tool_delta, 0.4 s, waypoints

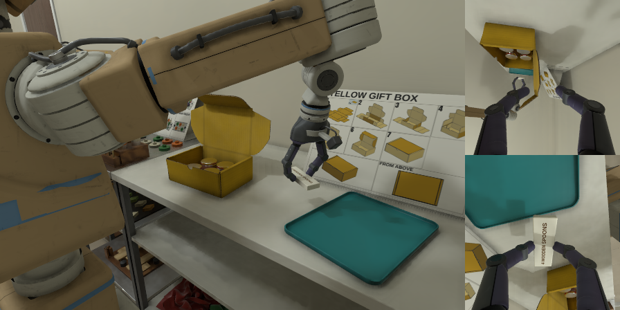R 159 272 619, -6 98 20, -94 1 -35, 27, tips 0 -20 145, 0 24 147. L -194 164 1040, 74 51 -44, 47 6 88, 43, tips 0 30 146, 0 -30 147. Base. Camera 1178, -1 33 94, 100 3 0

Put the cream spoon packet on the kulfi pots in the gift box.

R367578513504497520485t500529485i500455474 L500500500500500500499t500500500i500500500 B500500500
